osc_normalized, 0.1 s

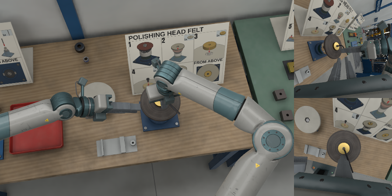R 586 -249 212, 1 0 -100, 13 -99 0, 0. L 566 -140 269, 3 -86 -50, -7 -50 86, 16. Base. Camera 185 -130 1313, 37 -5 -93, -14 -99 0

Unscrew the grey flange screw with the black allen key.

[0.125, -0.005, 0.001, 0.000, 0.000, 0.000, 1.00, 0.000, -0.003, -0.001, 0.000, 0.000, 0.000, 0.74, 0.000, 0.000, 0.000]
